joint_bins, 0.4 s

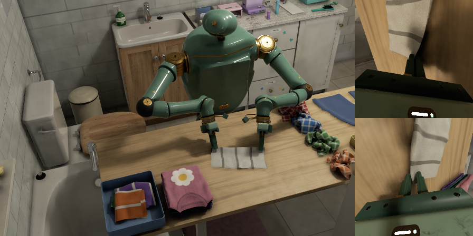R joints 90 46 -105 138 64 -101 38, 442 -156 25, 54 3 -84, 84 4 55, 16. L joints 63 29 -69 115 62 -98 -10, 523 51 23, 51 -24 -83, -75 35 -56, 3. Torso joints 238. Base. Camera 1690 -587 1243, -77 16 -62, 26 96 -7

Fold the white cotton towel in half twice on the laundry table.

127 128 128 127 127 129 128 22 128 128 128 128 128 128 128 11 128 128 128 128
